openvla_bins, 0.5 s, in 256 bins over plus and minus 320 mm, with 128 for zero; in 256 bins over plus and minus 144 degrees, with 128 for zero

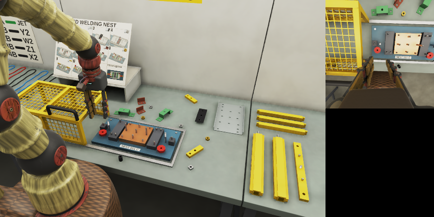R -257 16 1033, -1 81 59, 97 15 -19, 41. Camera 1603, -2 -80 -60

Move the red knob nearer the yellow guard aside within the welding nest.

131 138 136 128 101 109 79
